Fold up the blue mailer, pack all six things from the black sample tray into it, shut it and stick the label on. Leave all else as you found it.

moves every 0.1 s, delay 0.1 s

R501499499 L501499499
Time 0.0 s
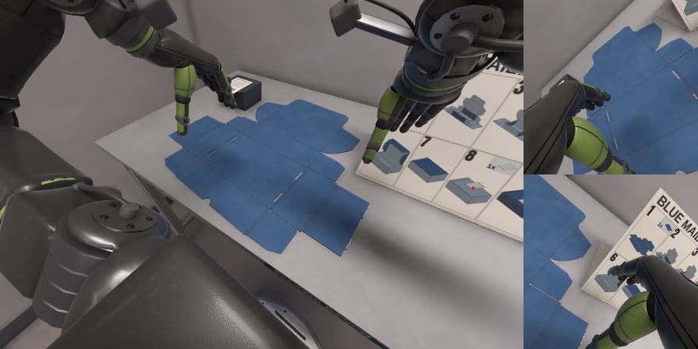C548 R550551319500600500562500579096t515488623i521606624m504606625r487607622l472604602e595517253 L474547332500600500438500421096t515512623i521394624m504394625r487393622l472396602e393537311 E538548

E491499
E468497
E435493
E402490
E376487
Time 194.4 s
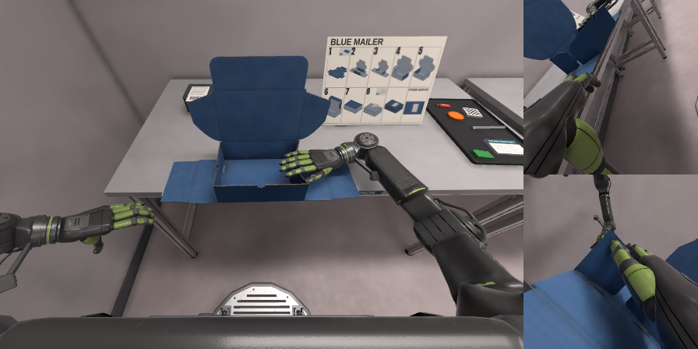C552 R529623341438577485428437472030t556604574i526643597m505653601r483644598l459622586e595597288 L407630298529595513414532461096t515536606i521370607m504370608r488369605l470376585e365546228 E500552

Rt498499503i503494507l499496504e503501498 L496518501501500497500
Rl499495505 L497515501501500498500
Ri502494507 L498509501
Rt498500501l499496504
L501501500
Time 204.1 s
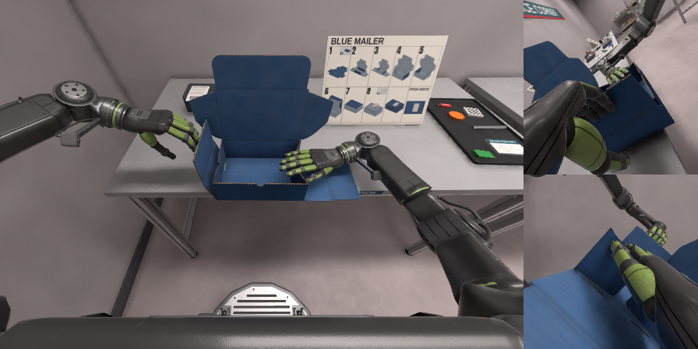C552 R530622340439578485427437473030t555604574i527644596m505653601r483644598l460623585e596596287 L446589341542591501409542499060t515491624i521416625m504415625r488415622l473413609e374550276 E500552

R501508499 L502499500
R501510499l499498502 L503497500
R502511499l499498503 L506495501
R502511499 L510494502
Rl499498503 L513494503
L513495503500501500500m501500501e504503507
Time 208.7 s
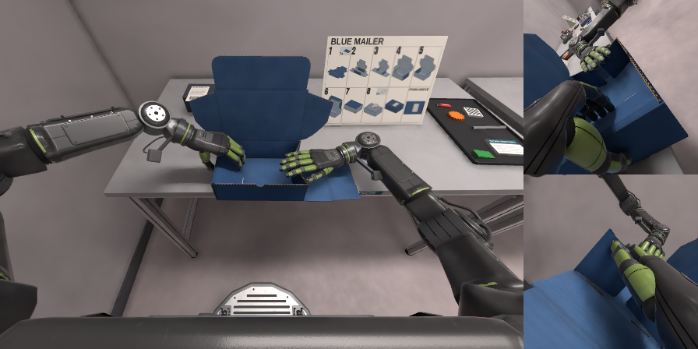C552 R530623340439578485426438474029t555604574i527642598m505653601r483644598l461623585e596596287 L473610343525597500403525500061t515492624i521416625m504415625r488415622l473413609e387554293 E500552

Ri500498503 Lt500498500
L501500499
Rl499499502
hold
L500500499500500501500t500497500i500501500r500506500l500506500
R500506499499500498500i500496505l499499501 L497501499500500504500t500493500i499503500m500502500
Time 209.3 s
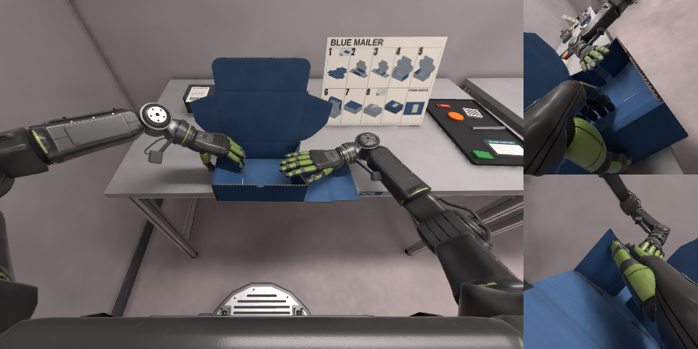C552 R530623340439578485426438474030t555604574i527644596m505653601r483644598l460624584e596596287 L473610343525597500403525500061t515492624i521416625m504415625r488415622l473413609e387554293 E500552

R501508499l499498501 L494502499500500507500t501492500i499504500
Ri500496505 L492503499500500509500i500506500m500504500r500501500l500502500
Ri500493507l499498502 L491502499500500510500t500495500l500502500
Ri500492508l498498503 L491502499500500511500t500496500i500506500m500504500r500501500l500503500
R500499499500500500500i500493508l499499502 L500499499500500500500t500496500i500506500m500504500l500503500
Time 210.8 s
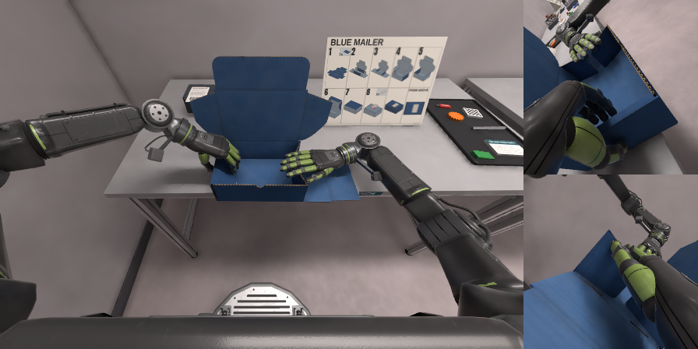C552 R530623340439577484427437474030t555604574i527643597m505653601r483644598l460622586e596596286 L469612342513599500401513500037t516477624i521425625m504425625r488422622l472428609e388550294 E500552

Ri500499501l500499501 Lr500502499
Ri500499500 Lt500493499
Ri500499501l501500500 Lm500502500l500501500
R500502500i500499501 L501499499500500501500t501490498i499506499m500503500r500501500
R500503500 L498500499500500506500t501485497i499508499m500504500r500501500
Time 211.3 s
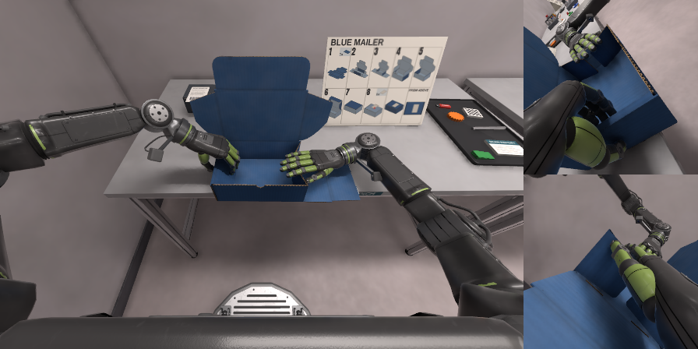C552 R530623340439578485427437474029t555604574i527643597m505653601r483644598l460622586e596596286 L469612342513599500401513500033t515476624i521428625m504427625r488424621l472430609e388550294 E500552

R500505499 L496501499500500510500t501484496m500504499
R500505499i500498502 L497501499500500508500t501484496i500510498m500505499r500502500l500502500
Lt501486496i500511498m500507499l500504500
Rl499499502 Lt501487496i500511497m500506499r500502500
Ri500497504l498498502 Lt502486496i500510498m500505499r500502500l500503500
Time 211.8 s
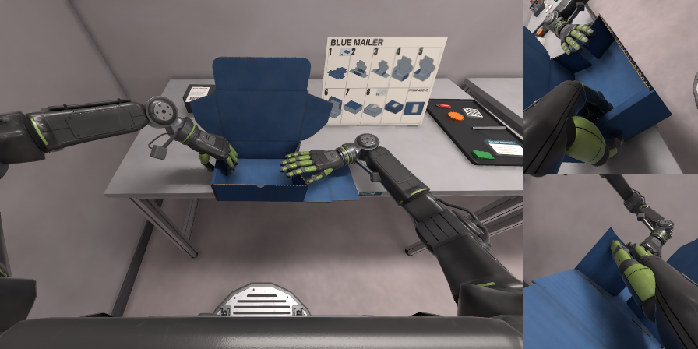C552 R530624340438577485427437474030t555604574i527644595m505653601r483644598l461624584e595597287 L467612342502600499400502500016t515466622i521436624m504434624r488427621l472433609e390547295 E500552

Ri501498503 Lt502485495i500509498m500504499l500503500
Ri501497504 Lr500502500
Rt501500500 Lt501486495i499508497m500503499r500502500l501503500
Ri500495506 Li499508498m500503500
Rt499501500i500495506l499498502 Lm500503500r500502500l500502500
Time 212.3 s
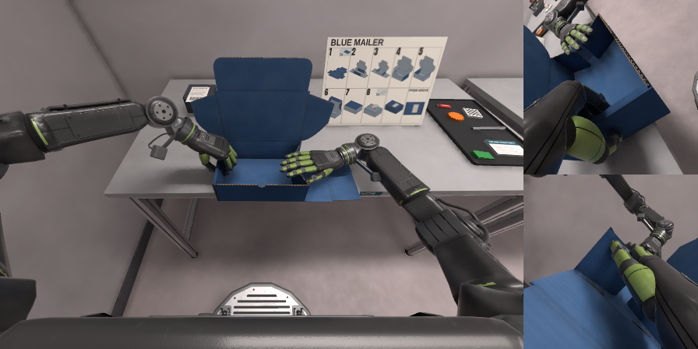C552 R530624340438577485427437473031t555604574i527645594m505653601r483644598l460623585e595597287 L467613342502600499400502500009t516463622i521439624m504438623r488429621l472437609e390547295 E500552

R500504499t500501500i500495506 Lt502486495
Ri500495507l499498502 Lt502485495i500509497m500504499r500502500l500502500
Rt502500500l499499502
Rt500500499 Lt502484495i500509497m500504499
Ri499492508 Lt502484494i500509497r500501500l500502500
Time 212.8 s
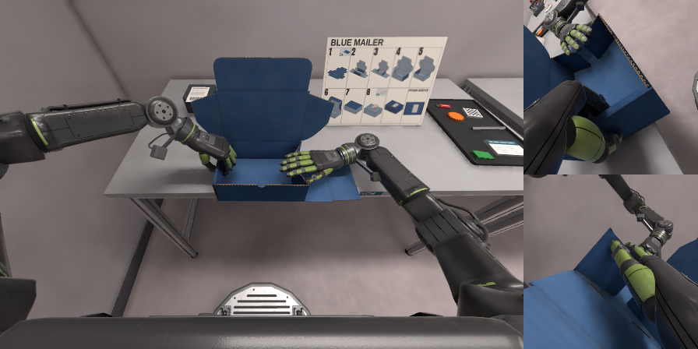C552 R530623340438577484427436474031t556604574i527646594m505653601r483644598l460622586e595597287 L467612342502600499400502500007t515463622i521441624m504440624r488432621l472440609e390547296 E500552

Rt498501500l500499501 Lm500503499r500501500
Rt493503501i499494507 Lt502480492i499511496m500505498r500502500
Rt498501501i500495505 Lt504472486i499516494m500507497r500503499l501502499
Ri500495505l500499501 L501498499t504471485r500503499
Rt499500500l500499501 Lt504469484i499517493m501508497r500503500
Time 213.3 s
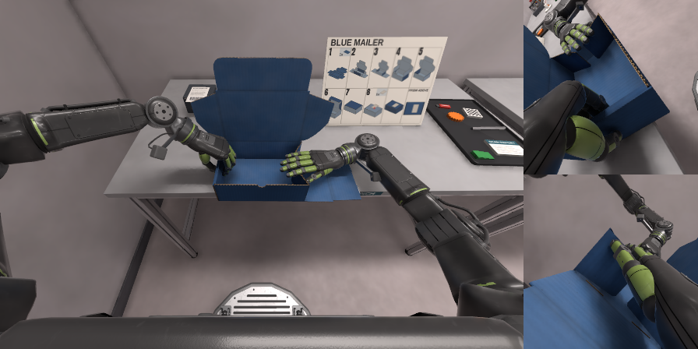C552 R530623340438577484428436473029t555604574i526644596m505653601r483644598l460623585e595597287 L467613342502600499400502500004t515461622i521443624m504442624r488434621l472441609e390547296 E500552

Ri500495506 Li499518492r500502500
Rt500499500i500496505l500498502 Lt504468483i499519492m500509497r500502500l500501500
Ri500496505 Lt505467482i499520491m500510496r500503500
Rt499500501 L501499499t504466481
Rt498501501 L501500499
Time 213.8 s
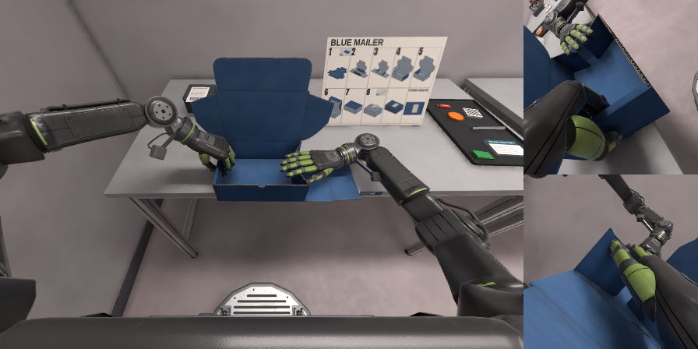C552 R530623340438577484428436474030t556603574i526643597m505653601r483644598l460622586e595597287 L467612342502600499400502500003t516461623i523443625m504442624r488438620l473441609e389547295 E500552

L501501500t504466480m500510495r500503499l500502499
Rt499500500 L501502500
Rt501500500i501495506l499500500
Rt501500500
hold
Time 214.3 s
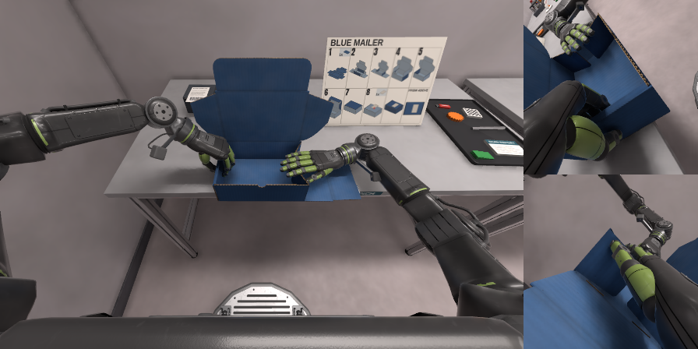C552 R530623340438577484427436474030t556604574i527644596m505653601r483644598l460622585e595597287 L467613342502600500400502500003t516460623i523443625m503442624r488441620l473441609e390548296 E500552

Rt499500500
hold
Li496521490m501510495
hold
hold
R500503499
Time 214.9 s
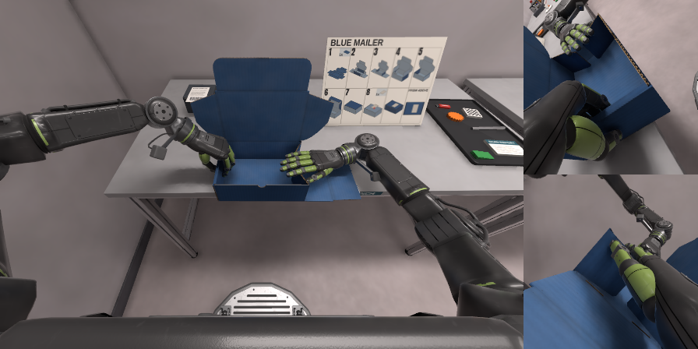C552 R530623340438577484427436474030t556604574i527645596m505653601r483644598l460623585e595597287 L467613343502600499400502500003t516460623i524443625m504442624r488441620l473441609e390548296 E500552

R500502499t499501500
R502501499i500494507
R505501499i500494506
R507501499i500495505
R509502499t501500500i501495505
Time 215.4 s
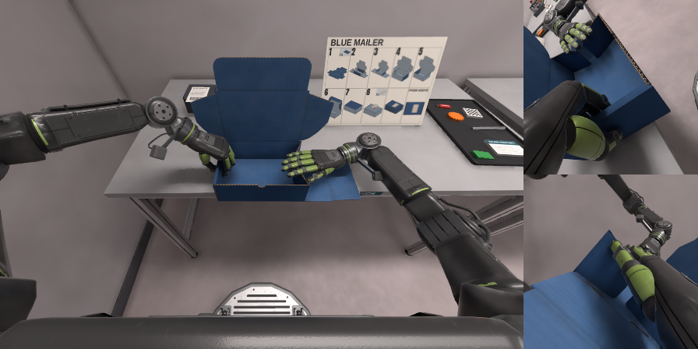C552 R531623340439577484427437474028t555604574i526642599m505653601r483644598l460622586e596596287 L467613342502600499400502500003t517461623i524443625m504442624r488441620l473441609e390548296 E500552

R509502499i501497503
R509501499
R507501499i502498502 Lt503466481i495522489l501501500
R505501499i503499501
R503495499
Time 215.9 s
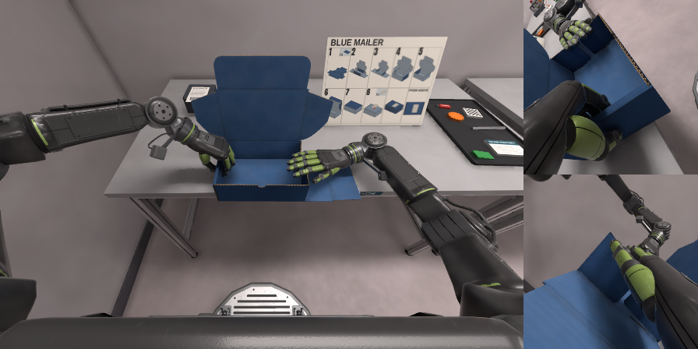C552 R535623340439578484427437474028t556604574i525640600m505653601r483644598l460623585e597596286 L467613342502600499400502500003t516461623i524443625m504442624r488441620l473441609e389548296 E500552

R500488499i503500500
R498481499500503498500i501502498
R497478498499507496500i499503497l500501500
R493479496499510494500i499503497
R487481494499511494500i499502498e517492488
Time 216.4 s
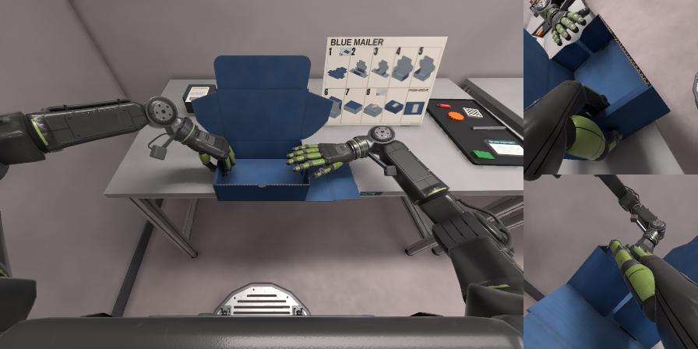C552 R535615339442580488422440480029t556604574i528642598m505653601r483644598l460623585e601594284 L467613342502600499400502500003t516461623i523443625m504442624r488441620l474441609e389548295 E500552

R483485491499512494500
R481488490499512494500
R478490488498512494500
R475491486497511494500
R473492483497511494500
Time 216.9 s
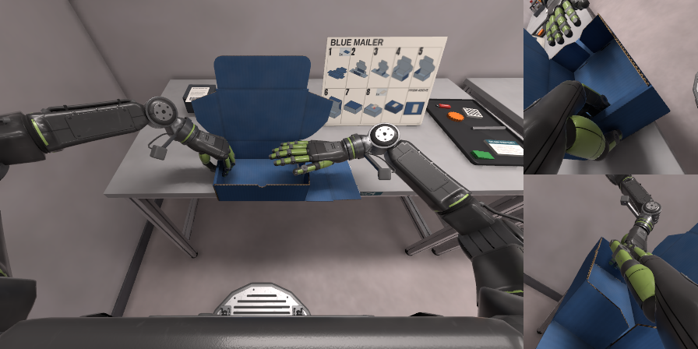C552 R524609335451587497413451500030t556604574i527644597m505653601r483644598l460623585e609590278 L467613342502600500400502500003t516461623i523443625m504442624r488441620l474441609e389548295 E500552

R471492480497512494500
R469493479497512494500
R468495480497511494500
R466496480496511494500 Lm501511494r501502500l499501500
R465496481495510495500
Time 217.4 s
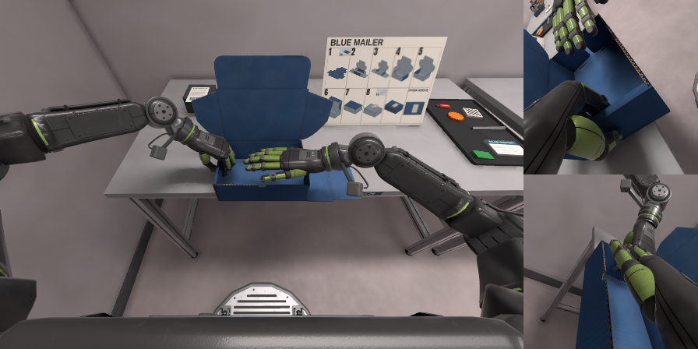C552 R508606325462593501410463522030t556604574i527644597m505653601r483644598l460623585e610587280 L467613342502600500400502500003t516461623i523443625m504442624r488441620l473441609e389548295 E500552

R467497482495509496500
R470500483494509497500 Lr500503499l500502500
R473502487494509497500
R476504491494507497500
R485508495496504499500
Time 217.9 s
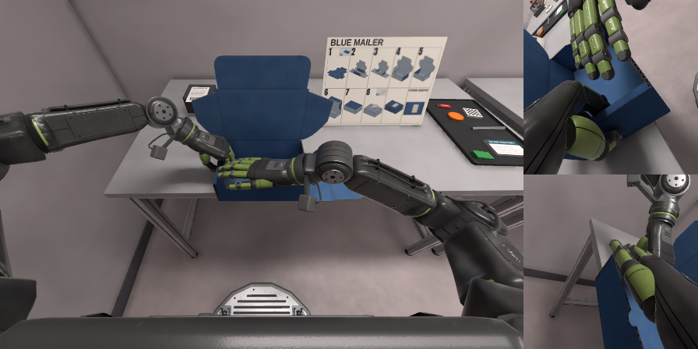C552 R491606316469595497413473541030t556604574i527644597m505653601r483644598l460623585e599590289 L467613342502600500400502500003t516461623i523443625m505442624r488441620l473442609e390548295 E500552

R495512498 Lt503467481i496523488m500510495l501503499
R500509499
hold
hold
hold
R501500499 Lt502473487i498519491m500509496l500501500
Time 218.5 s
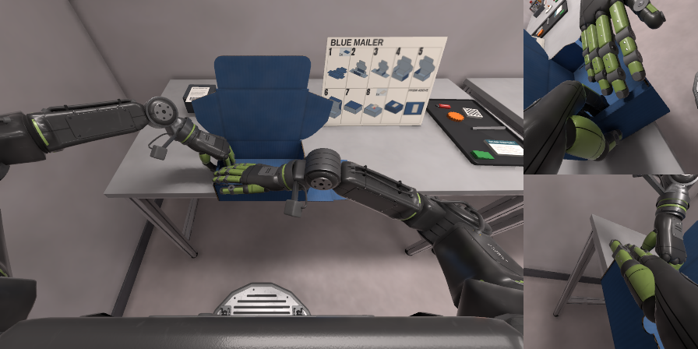C552 R489610316469595495414474543030t556604574i527644597m505653601r483644598l460623585e595593290 L467613342502600500400502500003t516461623i522443625m505442624r488441620l473442609e390548296 E500552

R502501499 Lt502477490i498517493m500507497r500502500
R502502499 Lt501481492i496516493r500501500
R502503499 Lt499482493m500505498
R501503499 Lt499484494i496512495
R500503500m499500500 Lt500485495i498511496m500504498
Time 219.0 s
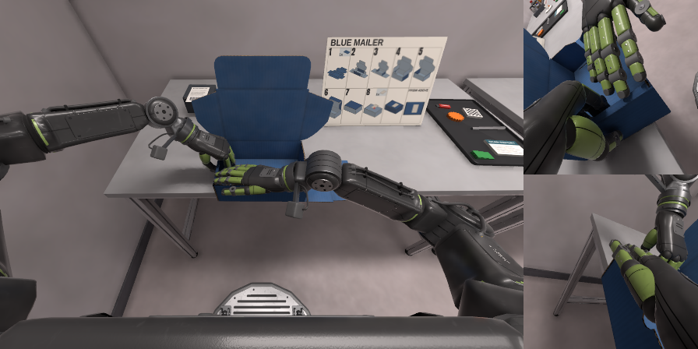C552 R489611316469595495414474543030t556604574i527644597m505654601r483644598l460623585e595594289 L467613342502600500400502500004t516462623i522443625m505442624r488442621l473442609e390548296 E500552

R500503500m499500501 Lt500486495i498510496l501501500
R500503499m499500501 Lt501485494i499509496
R500504499500500499500m499498503
R500504499m499497504 Lt501486495i500508497
R500505499
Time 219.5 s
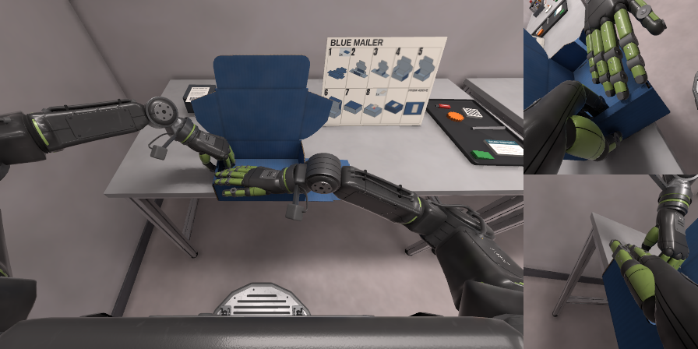C552 R489613316469595496414473543031t556604574i527644597m505657598r483644598l460623585e596595288 L467613342502600499400502500004t515462623i520443624m505443624r488442621l473442610e390548296 E500552

R500505499m499496505 Li500507497
R499506499 Lt501486495l500501499
R499506500m499495507
R500506500i499500500m499494508
R501507500m498493509
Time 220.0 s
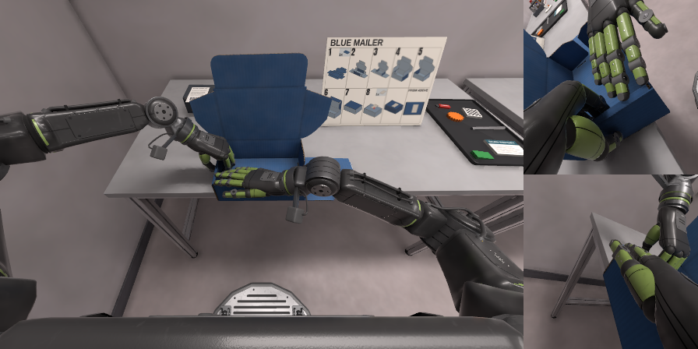C552 R489615316467594497414472543033t556604574i527645595m505658596r483644598l460623585e596596287 L467613343502600500400502500005t515463623i520443624m505443624r488442621l473442609e389548296 E500552

Rm498492509 Lm500503499l500499500
R500505499m499493508
Ri498497503m499492508
Ri498497504m500491510
Ri498496505m500489511
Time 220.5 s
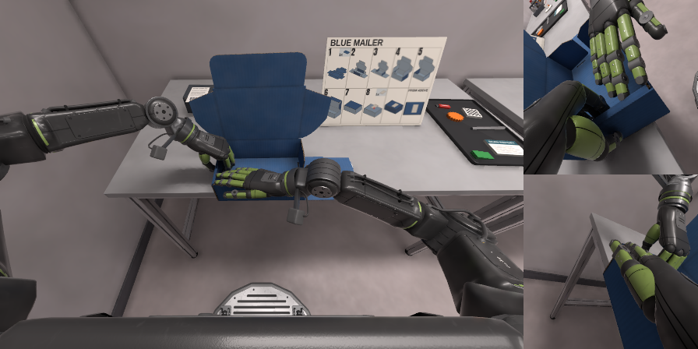C552 R489615316466594497414471543033t556604574i527646594m504657597r483644598l460623585e597596286 L467613343502600500400502500005t515463623i520443624m505442624r488442621l473442609e389548296 E500552

R500502499i498495505m500490511
R501496500496500496500i498496504m500490511
R501491500496499497500i498496504m501490510
R500488499496499498500i499497504m501490510
R498487499494499499500i501501499
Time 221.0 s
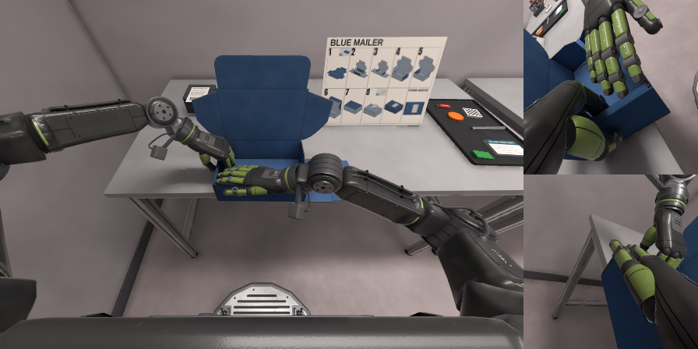C552 R490612316467594495414472543027t556604574i525641599m504650605r483644598l460623585e597595287 L467613342502600499400502500005t515462623i520443624m505442624r488442621l473441609e389548296 E500552

R495489499491499502500i501503497
R494493499492500502500m500504497
R497497499496500501500m500506495e498497504
Rm500507494
Rm500504496
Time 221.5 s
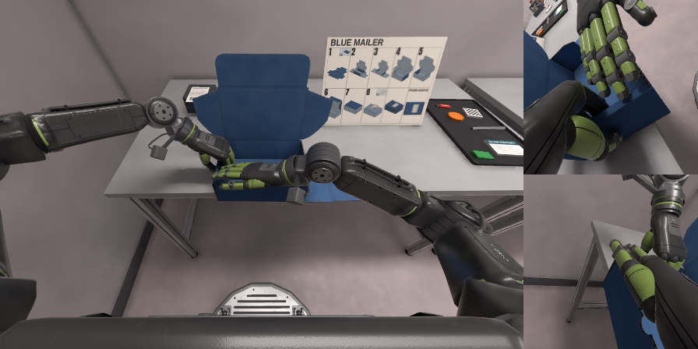C552 R488609315465592484415475546028t556604574i526644597m504649606r483644598l460623585e595593290 L467613342502600499400502500005t515462623i520443624m505442624r488441621l473441609e390548296 E500552

Rm500503496
hold
Lt501487496i500507498m500504498
R500499500
R499501500
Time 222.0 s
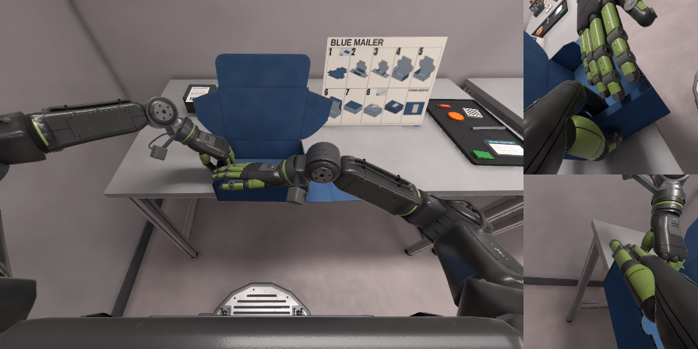C552 R488609315465592484414475546030t556604574i526644597m504653602r483644598l460623585e595592291 L467613342502600500400502500005t515462623i521443624m504442624r488441621l473441609e390548296 E500552

R498502500
R499502499
R500502499
R501503499
R501504499
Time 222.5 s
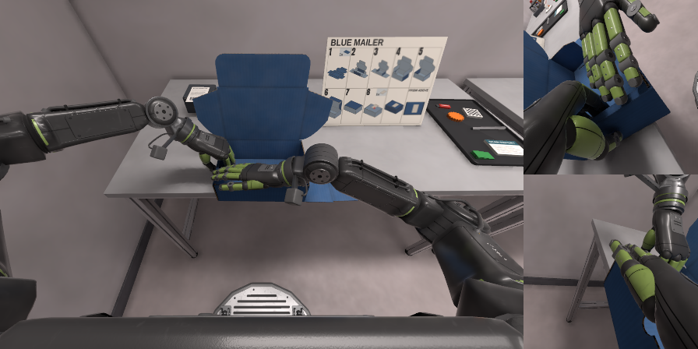C552 R487610316465592484414475546030t556604574i526644597m504653602r483644598l460623585e594593291 L467613342502600499400502500005t515462623i521443625m504442624r488441621l473441609e390548296 E500552

R500503499m500499502
R500503500m500499502
R501504500
R501505499
R501505498m498497503
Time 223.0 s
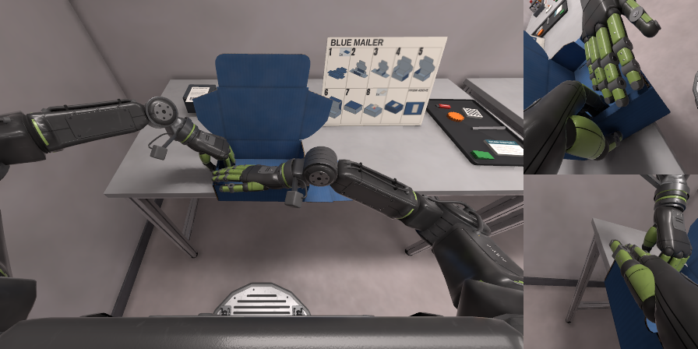C552 R487612316464592485415474545031t556604574i526644597m506656599r483644598l460623585e595594290 L467613342502600500400502500005t515462623i521443625m504442624r488441621l473441609e390548296 E500552

R501505499m498496505
R501505499
R501505499m497494507
R502506499i500499501m497492509
R502507500m496491510
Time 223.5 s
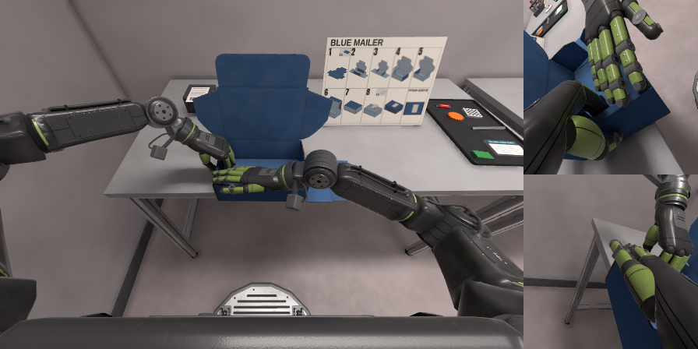C552 R487613316463592486415473545032t556604574i527644596m506658596r483644598l460623585e595595289 L467613343502600500400502500005t515462623i521443625m504442624r488441621l473441609e390548296 E500552

R501507499m496492509
R501507499
Ri500498502m495492510 Lr500502499
Ri500498503m494491511
Ri499497503m494490512
Ri499497504m494488514
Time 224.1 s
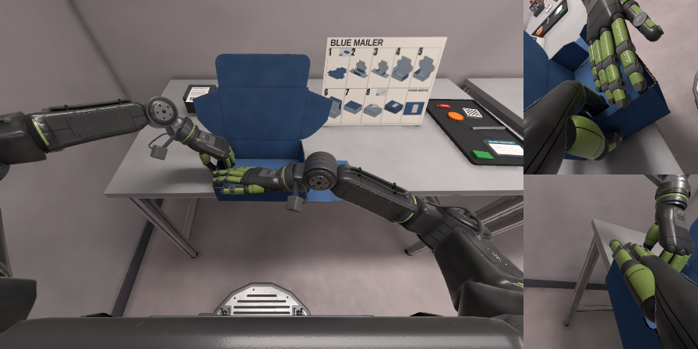C552 R487614316462592486415472545033t556604574i527645595m506658595r483644598l460623585e595595288 L467613343502600500400502500005t515462623i521443625m504442624r488442620l473441609e390548296 E500552

R502506499m494487514
R502508499i499497504m494486515
R502509499m493485516
R502511499m493483518
R503512499i499497503m493482518
R503513499m493483518
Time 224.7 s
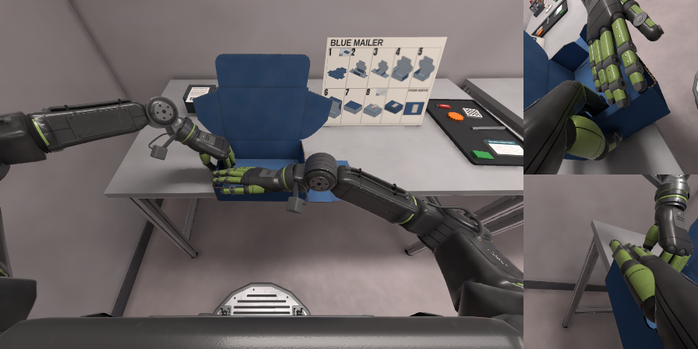C552 R487614316461591487415470544032t556604574i527645596m506658596r483644598l460623585e595596288 L467613343502600500400502500005t515462623i521443625m504442624r488441620l473441609e390548296 E500552

R503513499m493482518
R503514499i499496505m492481519 L500503499
R503515499i499495505
R503516499i499495506m492480520
R504517499i499494506m492479521 L500504500500500500500
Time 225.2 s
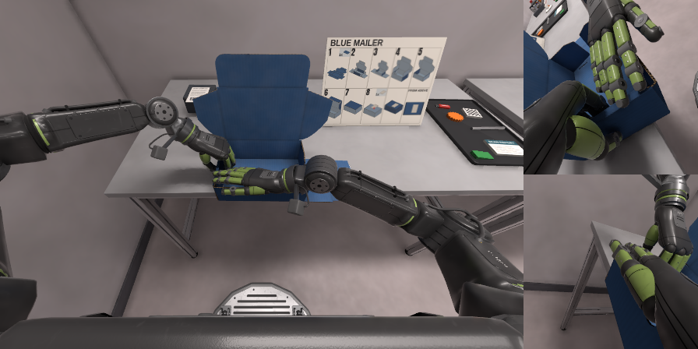C552 R487615317460591488416468544033t556604574i527645595m506658596r483644598l460623585e596596287 L467613343502600500400502500005t515462623i521443625m504442624r488441620l473441609e390548296 E500552

R504518499i499494507m491478521
Ri499493508m491478522
Ri498493508m491477523
Ri498492509m491476524
Rm490475525
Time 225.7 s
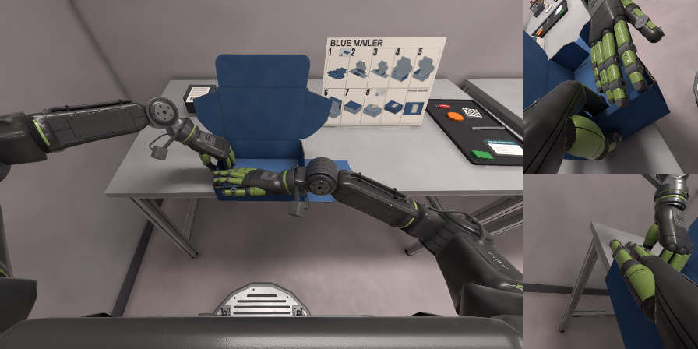C552 R487616317459590489416467543034t556604574i527646594m506659594r483644598l460623585e596597286 L467613343502600500400502500005t515462623i521443625m504442624r488441620l473441609e390548296 E500552

Ri498491510m490473525
R504517499i498490510m490472526 Lt502490497i499505499m500503499
R504518499i498490510m490470527 Lt502491497
R505519499i498490510m490470527 Lt502492497i499504499
Rm490469527 Lt501492497
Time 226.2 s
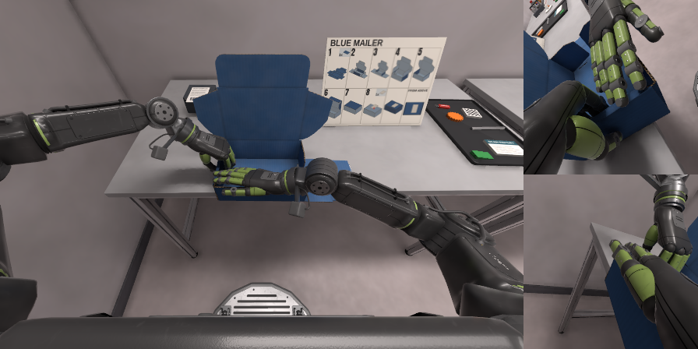C552 R487616317458590490417466543033t556604574i527645595m506658596r483644598l460623585e596597286 L467613343502600500400502500005t515462623i520442625m504442624r488441620l473441609e390548296 E500552

R506520499 Lm500502499l499500500
R506521499m489468527 Li500503499r500501499
R506522498i497490511 Lt501492498
R506522498 Ll500501500
R506523498m489468527 L501503500
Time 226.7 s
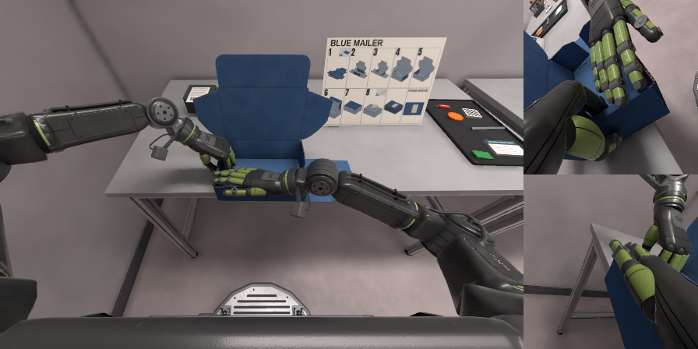C552 R487616317457590490417465543033t556604574i527645595m506659595r483644598l460623585e597597285 L467613343502600500400502500005t515462623i520442625m504441624r488441620l472441609e390548297 E500552

Ri497488512
R507523498m488468527
Ri497487513 Lt501493498r501500500l501501500
hold
Ri497486514m488469527
Lr499500500
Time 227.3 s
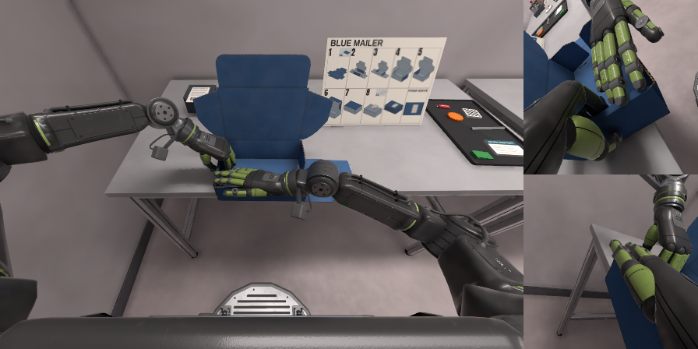C552 R487616317456590491417464542033t556604574i527645594m505659595r483644598l460623585e597597285 L467613343502600500400502500006t515463623i520442625m504442624r488441620l472441609e390548297 E500552

Ri497485515
hold
Ri497484515m488468527 L501500501r500499501
hold
Ri497484516m487468527 Lt501492498i500504499m500503499
Ri497484515 Ll500501500
Rm487468527 L501500501t501491497
Li500505498m501504499r500501500
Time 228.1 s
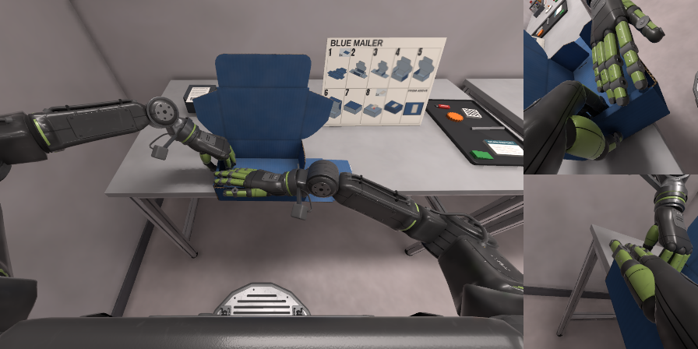C552 R487616317456589491417464542033t556604574i527645596m505658595r483644598l460623585e598597285 L468613343502600500400502500006t515463624i520442625m504442624r488440621l473441609e390548297 E500552

Ri497484515 Ll500502499
Ri497483515
R506521500 Lt501493498i500503499m500502499l500501500
R507514500 Lt500498500i500501500m499500500l500500501
R507506500m486468526 Lt500501500i500498500m500498500r500498500l500498500
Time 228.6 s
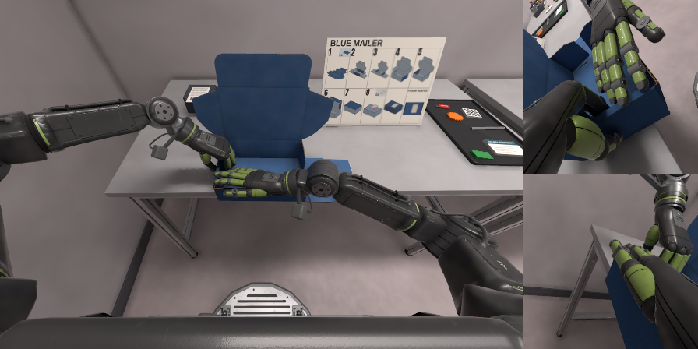C552 R487616317456589491417464542032t556604574i527643597m505658596r483644598l460623585e597597285 L468613343502600500400502500005t515463624i520443625m505442625r488440621l472442609e390548297 E500552

R507495500m487467526 Lt500503500i500496500m500496500r500496500l500497500
R508484499i499489509 Lt500506500i500494500m500495500r500494500l500495500
R517479497498501491500i501495504 Lt500507500i500494500m500494500r500496500l500491500
R526477496502501491500i503502499m492476515 Li500496500m500495500l499492499
R531478495504500493500i503510491m501504498 Lm500498500l500495499
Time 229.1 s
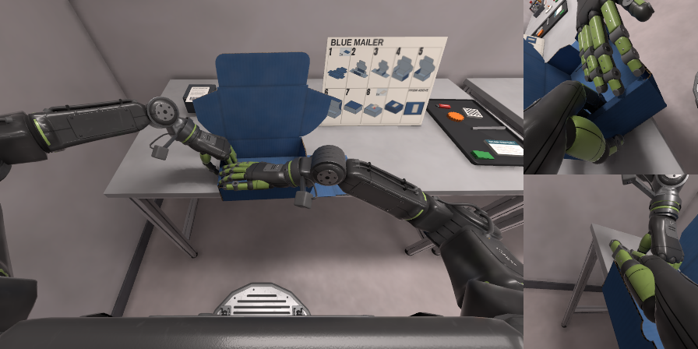C552 R493607316465593489414473543009t556604574i524628611m492628621r483644598l460623585e601590288 L468613342502600500400502500020t515469624i521435625m504435625r488435621l473434610e390548295 E500552

R535482494505499495500i502513489m510522485 Li500501500m500501500l500499500
R538487495505499496500i501511490m507524483 L500496498l500501500
R541490497505499496500t499500500i501506494m508515487 L500493499t500501501
R541495497504498497500m505507492 L500488499l500501500
R540500496503498498500 L500482499
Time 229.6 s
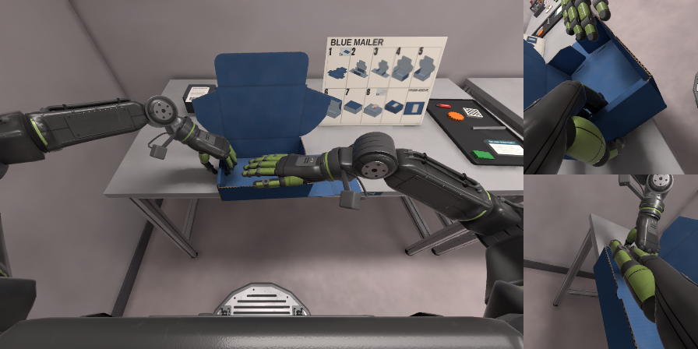C552 R511600314473596497412476540027t556604574i527642598m500650606r483644598l460623585e613581280 L467612342502600500400502500022t515471624i521434626m504435625r488435621l472432609e389547295 E500552

R541501496503498498500m502502498 L500478499
R541500496503498497500 L500478498
R540501497503498497500 L500478498500499501500
R539502499502498498500 L501479500500498502500e502486500
R540503498502498498500 L501483499500497504500
